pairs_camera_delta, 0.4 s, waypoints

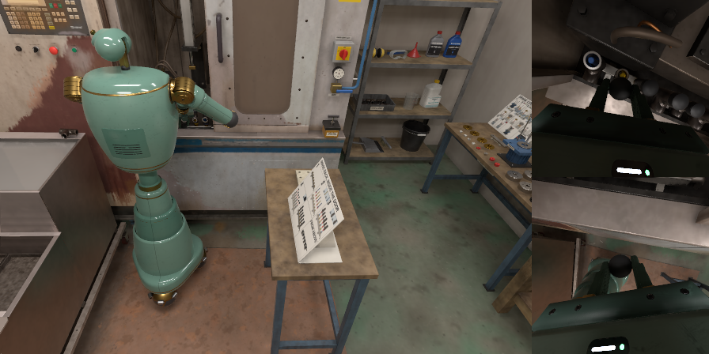R -493 -313 1943, -17 56 81, 91 -23 35, 37. L -671 -471 2085, -13 54 83, 96 -13 23, 37. Base. Camera 1991, 3 -80 -61

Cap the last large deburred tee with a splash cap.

R: position x=+0 y=+0 z=+0 grip=-10 | L: position x=-2 y=+4 z=+30 rotation rx=+0.3 ry=+0.2 rz=+0.0 grip=-10
